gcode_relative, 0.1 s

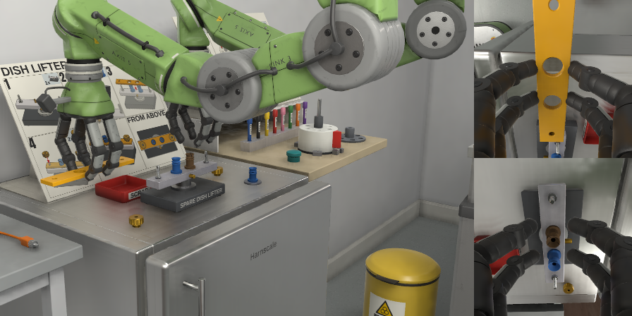R 512 -82 125, 0 0 -100, -99 10 0, 29, tips 18 -22 146, 18 22 147, -18 22 147, -18 -23 147. L 525 206 126, 0 0 -100, 100 -9 0, 26, tips 18 20 146, 18 -21 146, -18 -21 146, -18 21 146. Base. Camera -214 927 422, 51 -82 -27, -85 -53 1

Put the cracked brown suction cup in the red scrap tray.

T1 G91 G1 X-0.3 Y-0.1 Z-1.6 A0.0 B0.0 C0.0 S21.9
T1 M100 (thumb) 0.0 4.2 -1.0
T1 M100 (index) 0.0 -6.0 -2.0
T1 M100 (middle) 0.0 -6.0 -2.0
T1 M100 (ring) 0.0 6.0 -2.0
T2 G91 G1 X0.0 Y0.0 Z0.0 A0.0 B0.0 C0.0 S10.7
